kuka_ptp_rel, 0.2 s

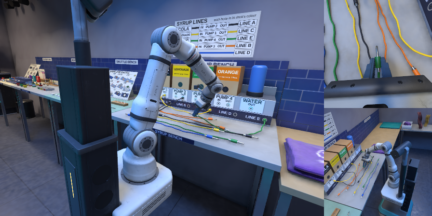R joints 15 11 115 37 61 -126, 508 3 62, 12 50 -85, 99 -2 13, 14. Torso joints 331. Base. Camera -331 -458 348, 72 64 -27, 67 -74 4

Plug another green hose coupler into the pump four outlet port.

PTP_REL {A1 5.70, A2 0.62, A3 -0.90, A4 -1.51, A5 2.19, A6 2.94}
GRIP(0.0)
